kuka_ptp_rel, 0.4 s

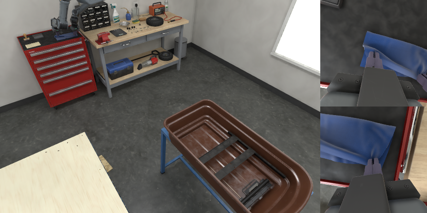R joints 46 10 -92 70 -41 -53 131, 465 -5 985, 39 -3 -92, -7 -100 0, 5. L joints 12 15 -24 76 -21 -48 29, 566 156 1016, 49 -17 -85, -31 -95 1, 4. Torso joints 753. Base. Camera -1779 1496 2049, 40 -62 -68, -84 -55 0

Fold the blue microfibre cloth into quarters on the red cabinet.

R: PTP_REL {A1 0.01, A2 0.89, A3 -0.14, A4 0.82, A5 0.27, A6 -0.08, A7 -0.11}
R: GRIP(31.5)
L: GRIP(0.0)
